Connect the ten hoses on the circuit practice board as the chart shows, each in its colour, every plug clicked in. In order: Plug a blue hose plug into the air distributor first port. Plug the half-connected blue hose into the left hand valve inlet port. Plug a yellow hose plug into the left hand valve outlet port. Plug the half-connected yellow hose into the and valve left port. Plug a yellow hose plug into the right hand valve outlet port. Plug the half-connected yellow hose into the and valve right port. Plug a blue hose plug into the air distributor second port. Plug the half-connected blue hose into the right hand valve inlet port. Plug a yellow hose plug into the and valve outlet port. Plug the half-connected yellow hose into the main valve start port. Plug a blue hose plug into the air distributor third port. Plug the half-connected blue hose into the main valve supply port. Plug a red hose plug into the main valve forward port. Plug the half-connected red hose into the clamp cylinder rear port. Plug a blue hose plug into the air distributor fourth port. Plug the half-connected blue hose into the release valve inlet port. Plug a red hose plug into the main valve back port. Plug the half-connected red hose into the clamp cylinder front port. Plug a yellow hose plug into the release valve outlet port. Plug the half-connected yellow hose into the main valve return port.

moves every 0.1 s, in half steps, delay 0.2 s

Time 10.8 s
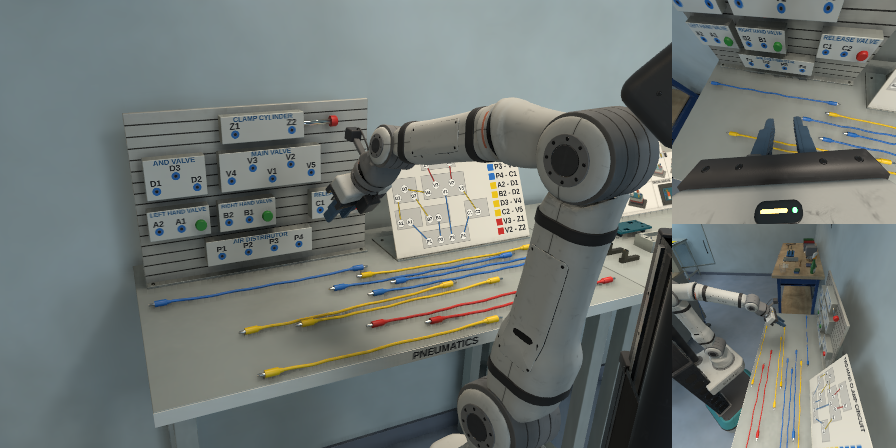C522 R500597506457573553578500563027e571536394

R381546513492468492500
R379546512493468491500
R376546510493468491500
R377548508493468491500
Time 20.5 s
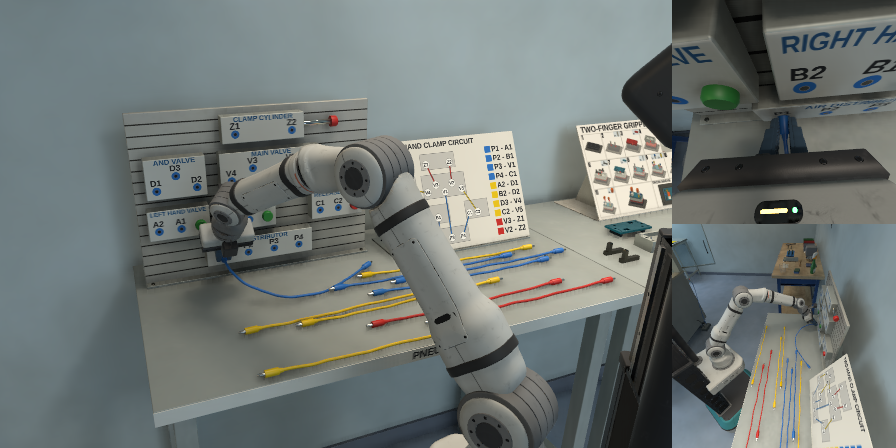C522 R437635541476577559593501536012e516557449

R501498498
R510484491500502500500
R526470482499506498500
R554468487496514499500
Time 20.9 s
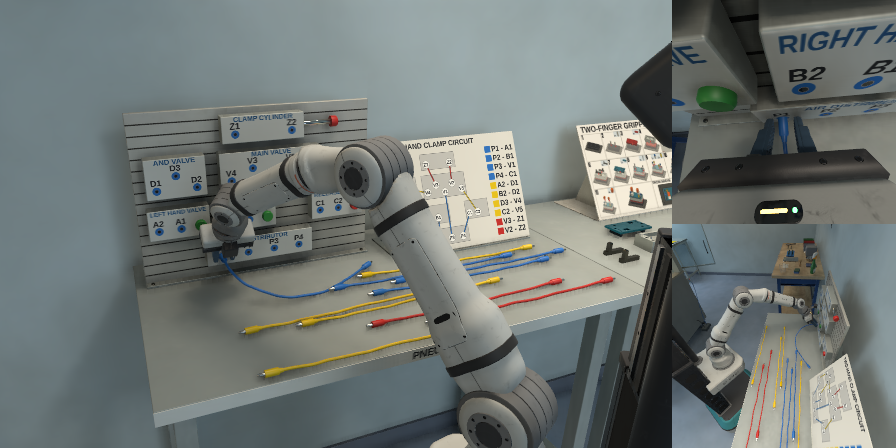C522 R437635542476577559593501536027e517557449

R583478499493524498500
R608490515491532498500
R622502521489540499500
R629504524489544499500
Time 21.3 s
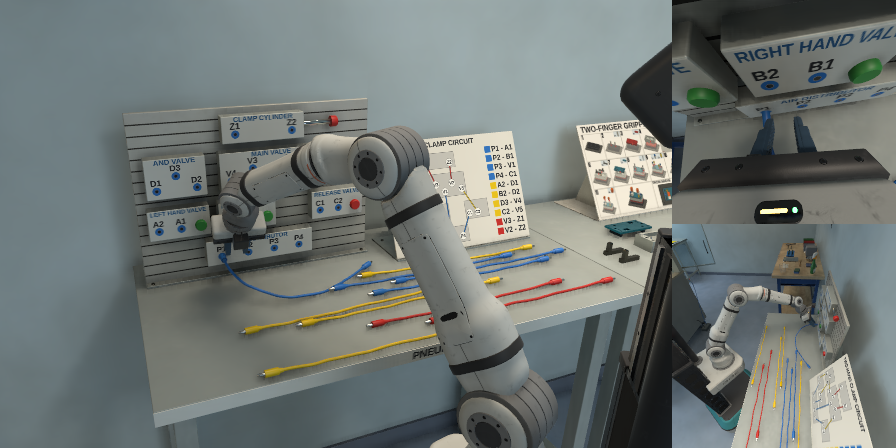C522 R448630540483579559596501527027e522551446

R629502524489546497500
R629498522489548499500
R629498524490550501500
R623500523490546501500
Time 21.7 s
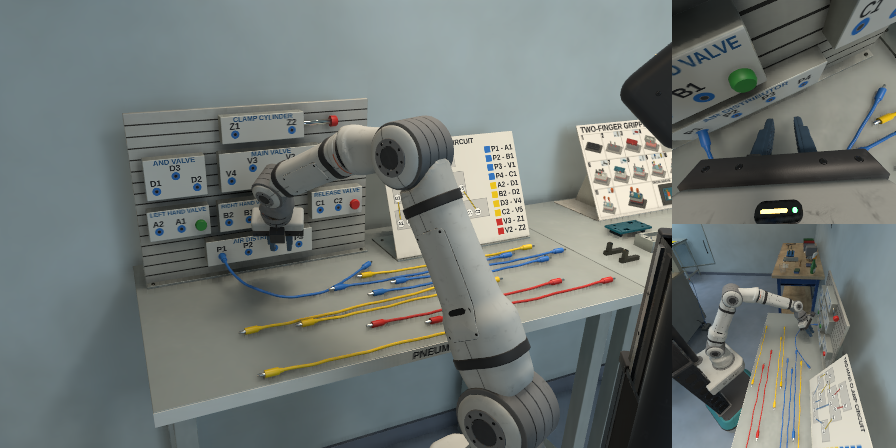C522 R475630545501583556600501497027e531548446

R612504522490542501500
R599504520492538502500
R588504519494534502500
R571502515496526501500
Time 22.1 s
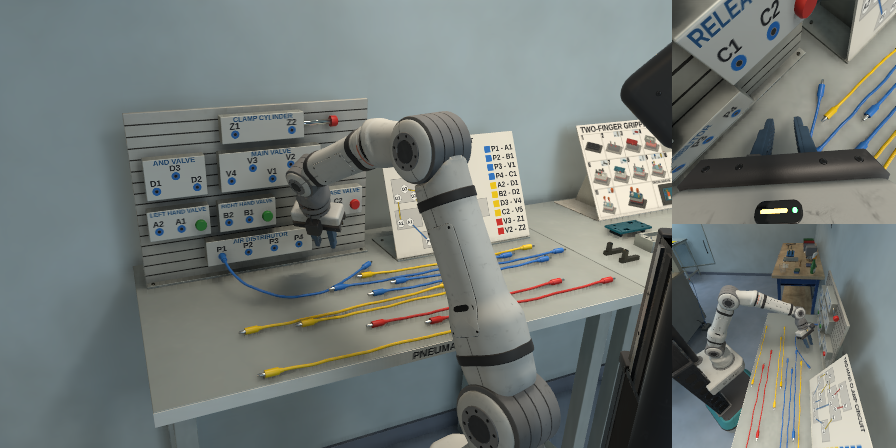C522 R500630549517587546593501464027e537547449

R558500513496520501500
R540498509498516501500
R526500505500512500500
R511500503
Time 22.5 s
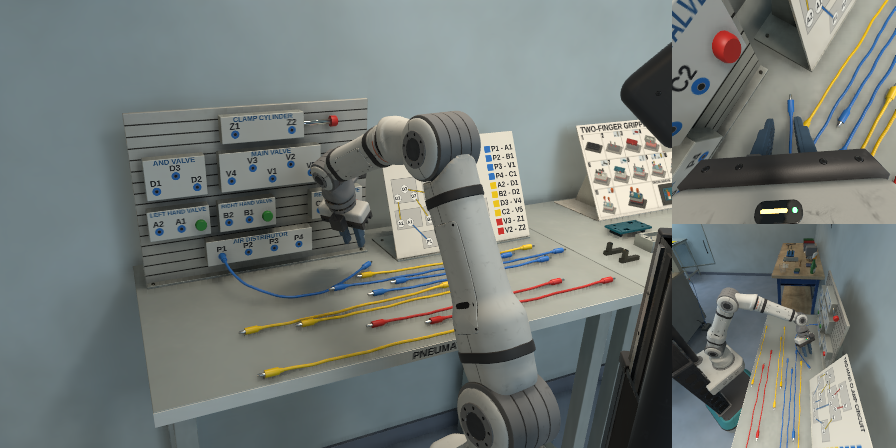C522 R516631553524589539584501446027e541547452

hold
hold
hold
R501516504507500494500
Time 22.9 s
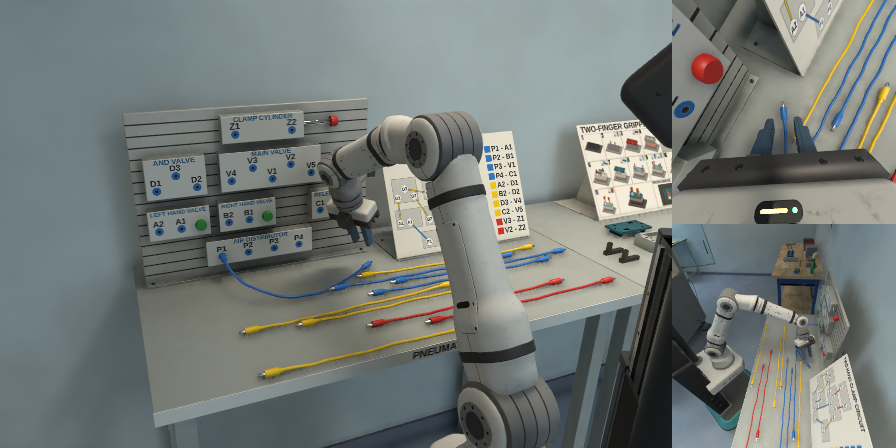C522 R520631553526589537581501442027e542547452

R504532507514500490500
R505540509519500486500
R505538511521498486500
R505540511517498487500
